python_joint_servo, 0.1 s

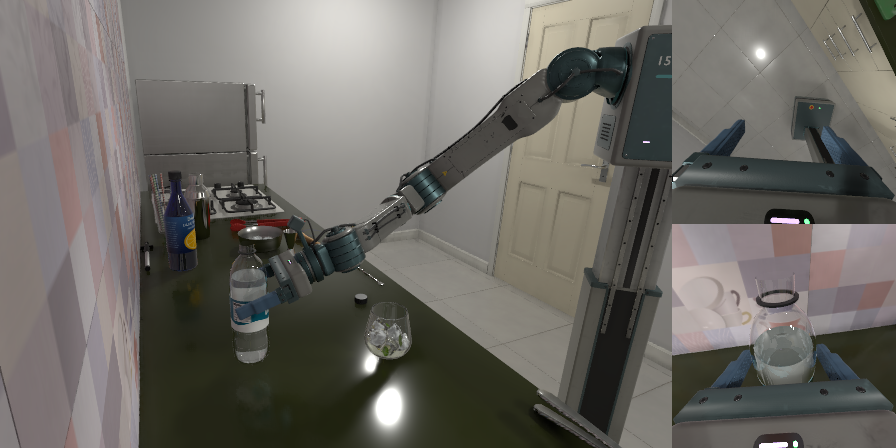R joints 5 47 74 -19 -40 -105, 589 -773 128, 60 -72 -34, -77 -64 0, 94. L joints -16 144 122 133 -49 24, 451 377 414, 0 0 -100, 0 -100 0, 110. Torso joints 941. Camera 1154 -383 476, -90 -33 -29, -35 94 2
right.servo_j([0.085, 0.813, 1.297, -0.331, -0.700, -1.838])
right.gripper.move(0.094)
left.servo_j([-0.282, 2.521, 2.125, 2.318, -0.864, 0.412])
left.gripper.move(0.110)
torso.move(0.941)

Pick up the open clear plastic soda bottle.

right.servo_j([0.097, 0.795, 1.262, -0.359, -0.673, -1.827])
left.servo_j([-0.281, 2.520, 2.126, 2.317, -0.864, 0.413])
